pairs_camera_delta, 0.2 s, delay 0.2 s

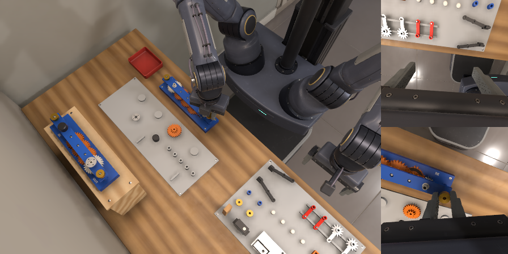R 62 -41 1010, 5 40 91, 92 33 -20, 21. L 360 130 823, 5 40 91, -70 -64 32, 110. Base. Camera 990, -4 -40 -91

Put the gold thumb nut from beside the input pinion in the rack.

R: position x=-1 y=-3 z=-8 rotation rx=-0.1 ry=-0.3 rz=+0.1 grip=-4 | L: position x=+0 y=+0 z=+0 rotation rx=+0.0 ry=+0.0 rz=+0.0
